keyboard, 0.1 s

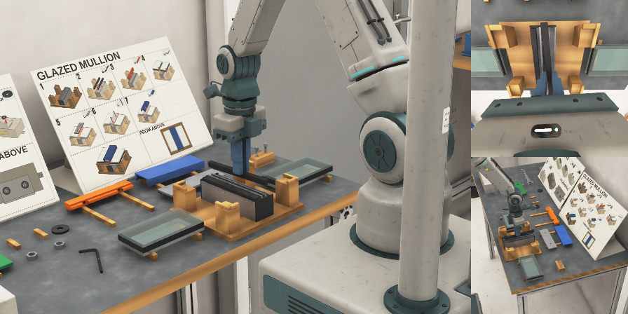R -8 608 1496, -1 100 0, 67 0 74, 10. Base. Camera 1558, -1 36 93, 100 3 0

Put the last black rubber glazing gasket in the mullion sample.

> d1 f4 e1 x10
